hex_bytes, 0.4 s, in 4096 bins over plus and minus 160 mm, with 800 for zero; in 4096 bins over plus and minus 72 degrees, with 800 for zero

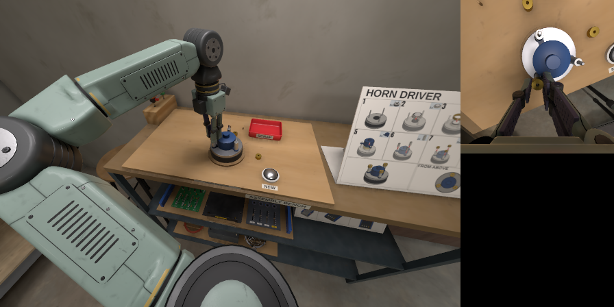R -60 320 417, 1 100 0, 77 0 -64, 20. Base. Camera 436, 0 70 71, 100 0 0

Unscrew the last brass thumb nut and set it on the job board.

7FB7FF7FE8078002D2E7D800800800
